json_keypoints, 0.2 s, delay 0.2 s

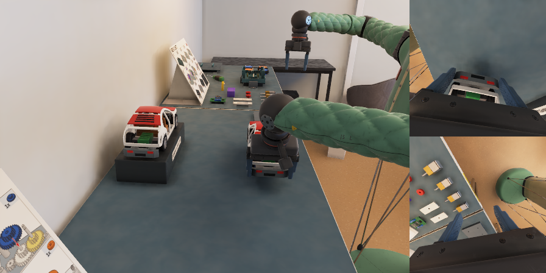R 524 -348 1029, 0 14 -99, -100 3 0, 71. L 510 484 903, 8 -38 -92, 98 22 0, 97. Camera 418 1312 1336, 29 -88 -38, -95 -32 1
{"right": {"points": [524.2, -364.8, 1148.1, 569.6, -349.5, 1029.1, 478.8, -346.7, 1029.5]}, "left": {"points": [499.7, 529.1, 1013.5, 566.8, 496.5, 902.8, 453.0, 470.6, 903.0]}}

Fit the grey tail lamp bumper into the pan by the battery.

{"right": {"points": [524.3, -364.8, 1148.0, 569.8, -349.4, 1029.1, 479.0, -346.6, 1029.4]}, "left": {"points": [500.8, 525.2, 1012.8, 563.3, 491.3, 902.3, 458.9, 467.5, 902.5]}}
